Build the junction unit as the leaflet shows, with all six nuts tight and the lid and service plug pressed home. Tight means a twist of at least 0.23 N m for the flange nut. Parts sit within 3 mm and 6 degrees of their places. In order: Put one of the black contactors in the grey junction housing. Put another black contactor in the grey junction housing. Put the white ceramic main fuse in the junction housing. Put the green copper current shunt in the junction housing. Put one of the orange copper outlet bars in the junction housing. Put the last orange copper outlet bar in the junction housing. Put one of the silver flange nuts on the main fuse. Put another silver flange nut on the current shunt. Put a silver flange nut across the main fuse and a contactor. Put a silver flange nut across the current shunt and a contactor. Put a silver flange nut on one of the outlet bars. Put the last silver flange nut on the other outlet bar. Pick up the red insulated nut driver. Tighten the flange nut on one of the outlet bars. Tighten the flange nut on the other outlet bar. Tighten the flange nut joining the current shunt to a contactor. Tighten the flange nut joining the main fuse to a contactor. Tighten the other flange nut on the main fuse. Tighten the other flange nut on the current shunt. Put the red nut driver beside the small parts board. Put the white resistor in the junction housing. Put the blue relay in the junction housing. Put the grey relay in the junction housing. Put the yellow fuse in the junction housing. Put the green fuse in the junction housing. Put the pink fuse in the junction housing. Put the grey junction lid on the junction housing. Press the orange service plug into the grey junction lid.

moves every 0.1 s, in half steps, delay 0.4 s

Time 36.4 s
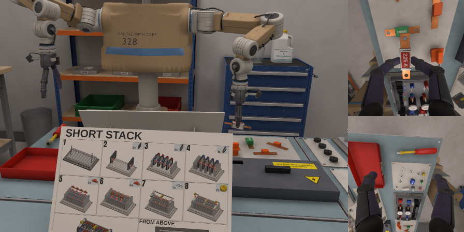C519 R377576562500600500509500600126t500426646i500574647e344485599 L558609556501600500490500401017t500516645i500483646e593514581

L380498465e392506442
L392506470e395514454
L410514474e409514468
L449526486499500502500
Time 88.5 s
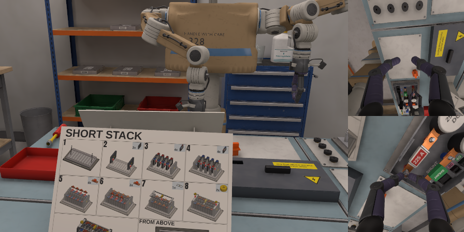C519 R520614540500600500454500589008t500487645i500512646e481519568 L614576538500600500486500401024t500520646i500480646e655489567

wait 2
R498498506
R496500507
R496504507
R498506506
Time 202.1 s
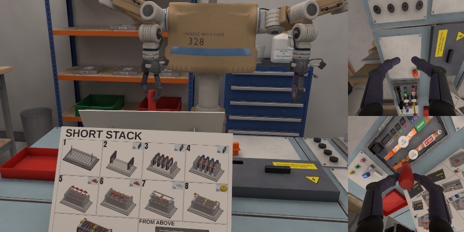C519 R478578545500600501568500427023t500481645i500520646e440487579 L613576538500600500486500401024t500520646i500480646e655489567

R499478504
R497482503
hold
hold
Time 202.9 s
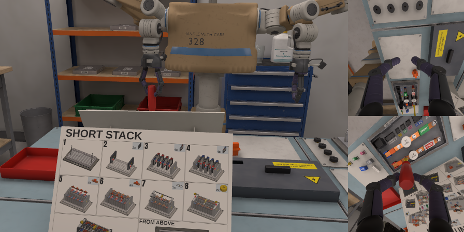C519 R478573545500600501578500437023t500481645i500520646e441484580 L613576538500600500486500401024t500520646i500480646e655489567

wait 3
R499484504500488500500
R499470507500472500500
R501472511498444499500
R502484517500418500500
R500492518500402500500
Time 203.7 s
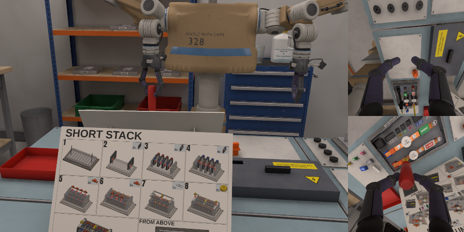C519 R478573545500600501578500438023t500481645i500520646e441484580 L613576538500600500486500401024t500520646i500480646e655489567

R499496520500394500500e505484507
R500496518500390500500e505480509
R500496518500392500500e505484507
R499496520500394500500e503486505
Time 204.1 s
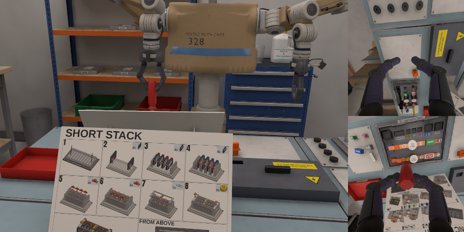C519 R478569548500600501600500490023t500481645i500520646e441479582 L614576538500600500486500401024t500520646i500480646e655489567

R499496520500390500500e502486507
R502496520500390500500e505486507
R502496520500394500500e505486507
R502496520500390500500e505486507
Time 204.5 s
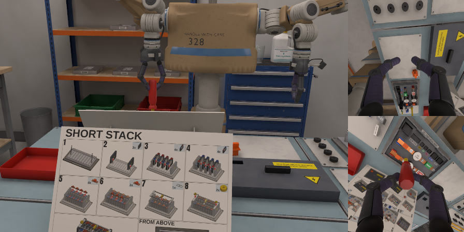C519 R478569551499600500576500565023t500481645i500520646e441475584 L614576538500600500486500401024t500520646i500480646e655489567

R499498520500392500500e504488508
R499498520500390500500e496498505
R499496520501390498500e492506501
R500496518501392498500
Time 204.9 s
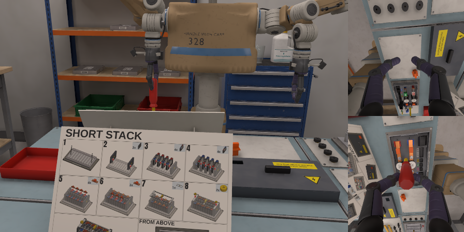C519 R479569555499600500504500600023t500481645i500520646e442472586 L613576538500600500486500401024t500520646i500480646e655489567

R502498520500396500500
R502502517500412500500
R501506514500428500500
R498514509500454500500
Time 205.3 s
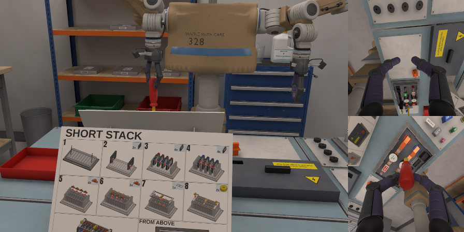C519 R479569559500600500430500571023t500481645i500520646e440472588 L613576538500600500486500401024t500520646i500480646e655489567

R498520506500480500500
R499514504498494499500
hold
hold
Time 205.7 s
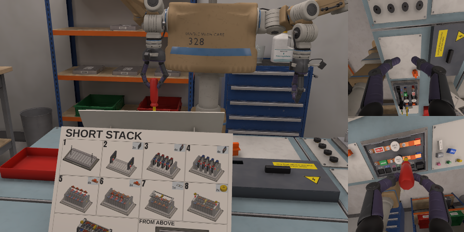C519 R479571561500600500403500525023t500481645i500520646e440472587 L614576538500600500486500401024t500520646i500480646e655489567

R500496503500500500500
hold
R499496502
hold
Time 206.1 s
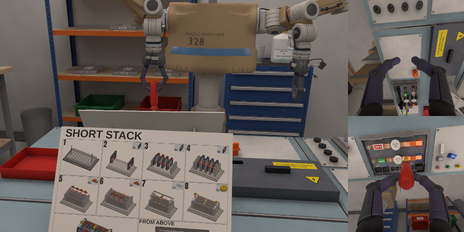C519 R479573561500600499403500522023t500481645i500520646e440473587 L613576538500600500486500401024t500520646i500480646e655489567

hold
hold
R499498504500498500500
R499498504500496500500
R499500504
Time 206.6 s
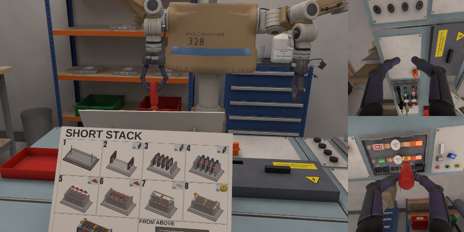C519 R479573561500600499403500522023t500481645i500520646e440473587 L613576538500600500486500401024t500520646i500480646e655489567

R499502504
R499504504
R500506503
hold
hold
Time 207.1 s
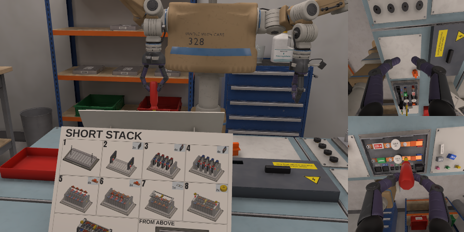C519 R479574561500600499402500520023t500481645i500520646e440473586 L613576538500600500486500401024t500520646i500480646e655489567

hold
R499500502500506500500t500524489i500463481
R498502499502518501500t500521491i500468485
R498502499503554500500t500518493i500472488
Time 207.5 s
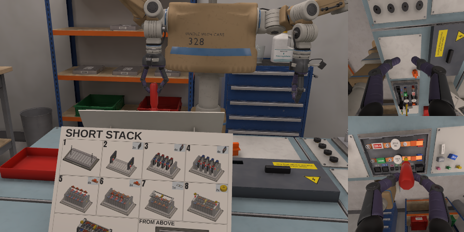C519 R479575561500600499402500521023t500481645i500520646e440474586 L613576538500600500486500401024t500520646i500480646e655489567

R499502502500590500500t500516494i500474490
R497502503500608500500t500515494i500476490
R498500506500612500500t500514495i500478492
R496498505500612500500t500513495i500479492e494512498
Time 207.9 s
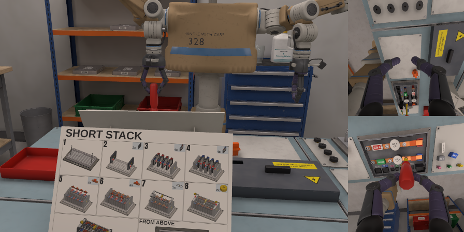C519 R479576561499600500404500527023t500481645i500520646e440475585 L613576538500600500486500401024t500520646i500480646e655489567

R499498504500612500500t500512496i500480493
R499498504500612500500i500481493
R499498504500612500500t500511496i500482493e500508497
R497498503502612501500i500483494
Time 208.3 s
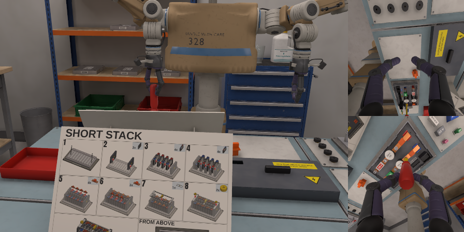C519 R479576561500600501456500590024t500480645i500521646e438478585 L613576538500600500486500401024t500520646i500480646e655489567

R499498504502610501500
R499498504500612500500t500511496i500484494
R500498503500610500500e497508497
R502498504500614500500t500510497
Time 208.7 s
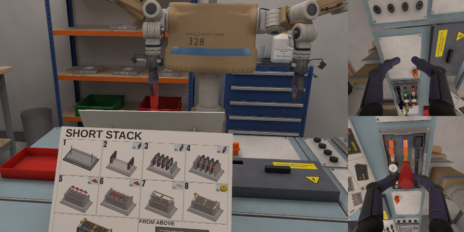C519 R479576561501600500528500596024t500480645i500521646e437480585 L613576538500600500486500401024t500520646i500480646e655489567

R502498504500612500500
R499498504500612500500e500508497
R500498503500614500500
R500498503500614500500
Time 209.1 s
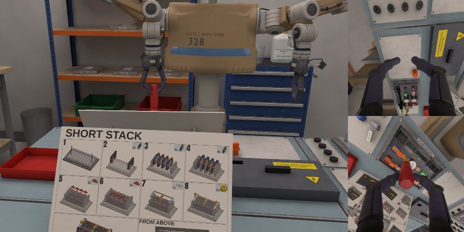C519 R479576561501600500594499534024t500480645i500521646e435482584 L613576538500600500486500401024t500520646i500480646e655489567

R500498503500610500500i500485495e501508496
R500498503500612500500t500510497
R500498503500604500500i500486496
R500498503500566500500
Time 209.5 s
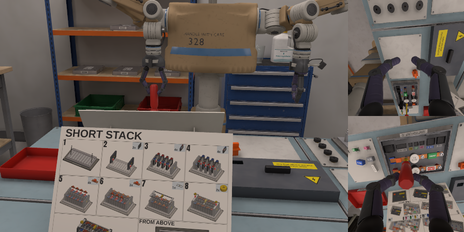C519 R479576562500600500588500453024t500480646i500520646e435484583 L613576538500600500486500401024t500520646i500480646e655489567

Rt500509497
Rt500508497i500487496
Rt500507497i500488496
Rt500505498i500492497
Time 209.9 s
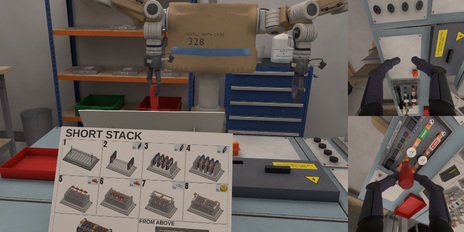C519 R479576562500600500531500405025t500480646i500521646e435486583 L613576538500600500486500401024t500520646i500480646e655489567

Rt500502499i500497499
Rt500499500i500501500
Rt500497500i500503500
Rt500495500i500505500
Rt500494500i500506500
Rt500496500i500504500
hold
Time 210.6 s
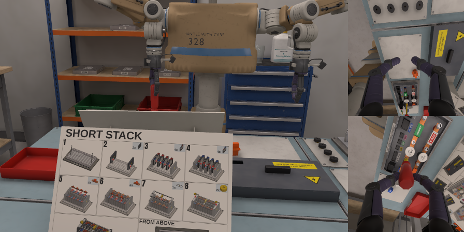C519 R479576562500600500527500404028t500478646i500522646e435486583 L613576538500600500486500401024t500520646i500480646e655489567

R499498502500498500500
R499498502500486500500
R499498502500466500500
R499498502500434500500e504492501
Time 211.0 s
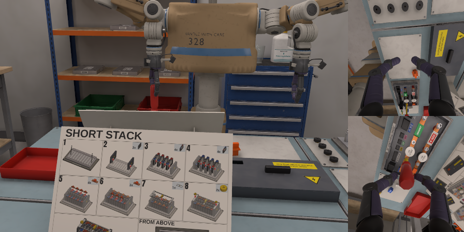C519 R479576562500600500527500404039t500472646i500527647e435486583 L613576538500600500486500401024t500520646i500480646e655489567

R497498503500406500500
R497498503501392498500
R499496502501390498500e504490501
R499496502500388500500
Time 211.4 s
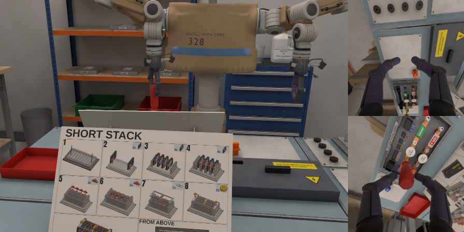C519 R479576561500600500544500410039t500472646i500527646e435485583 L613576538500600500486500401024t500520646i500480646e655489567

R500498503500390500500
R500498503500388500500
R500498503498390499500e507488501
R499498504498390499500
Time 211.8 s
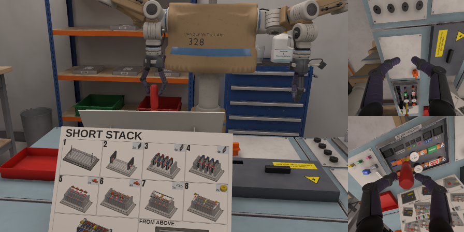C519 R479576561500600500595500469039t500472646i500528646e436483583 L613576538500600500486500401024t500520646i500480646e655489567

R497498503500388500500
R497498503500388500500
R499498502500388500500e510490501
R500498503500392500500
